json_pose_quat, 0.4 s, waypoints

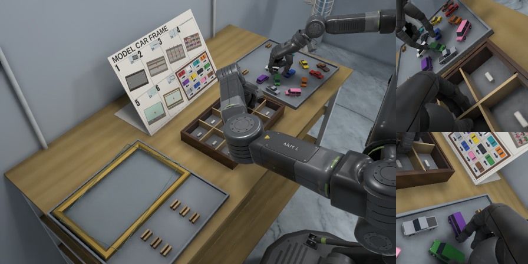R 461 -434 54, 0 0 -100, 90 43 0, 15, tips 15 25 124, 16 68 125, 6 44 74, -10 40 66, -22 39 59. L 482 -197 32, 2 0 -100, 17 98 1, 3, tips 15 -38 125, 24 -57 126, 6 -56 126, -10 -43 56, -22 -42 51. Base. Camera 129 701 868, 38 -60 -71, -85 -52 -1
{"right": {"position": [0.461, -0.434, 0.054], "rotation": [0.001, -0.534, -0.845, -0.001], "gripper": 0.015, "thumb": [0.015, 0.025, 0.124], "index": [0.016, 0.068, 0.125], "middle": [0.006, 0.044, 0.074], "ring": [-0.010, 0.040, 0.066], "little": [-0.022, 0.039, 0.059]}, "left": {"position": [0.482, -0.197, 0.032], "rotation": [0.012, 0.087, 0.996, 0.003], "gripper": 0.003, "thumb": [0.015, -0.038, 0.125], "index": [0.024, -0.057, 0.126], "middle": [0.006, -0.056, 0.126], "ring": [-0.010, -0.043, 0.056], "little": [-0.022, -0.042, 0.051]}, "base": [0.000, 0.000, 0.000]}

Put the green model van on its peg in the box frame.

{"right": {"position": [0.461, -0.434, 0.047], "rotation": [-0.001, -0.534, -0.845, -0.001], "gripper": 0.014, "index": [0.015, 0.067, 0.125], "ring": [-0.010, 0.040, 0.065], "little": [-0.021, 0.039, 0.059]}, "left": {"position": [0.484, -0.192, 0.062], "gripper": 0.032, "thumb": [0.015, -0.022, 0.124], "index": [0.024, -0.073, 0.125], "middle": [0.006, -0.072, 0.125], "ring": [-0.010, -0.040, 0.062], "little": [-0.022, -0.041, 0.055]}}
